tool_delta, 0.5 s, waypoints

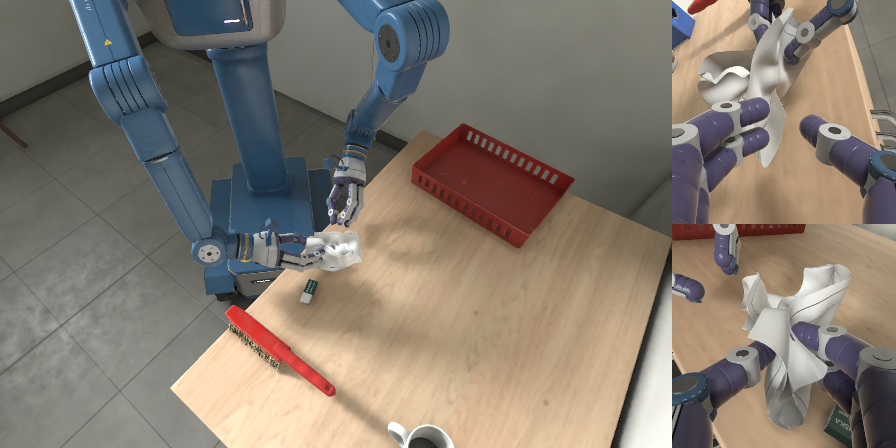R -60 739 484, 93 35 14, 22 -19 -96, 9, tips 0 -14 146, 12 13 147, -12 12 147. L -4 724 566, -24 53 -81, -62 56 55, 20, tips 0 19 145, 12 -18 146, -12 -18 146. Camera 799, -1 80 61, 100 2 0

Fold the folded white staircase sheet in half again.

R500500500500500500491t500513495i500489496m500490496 L513465503493489481528t500514500i500486500m500486500
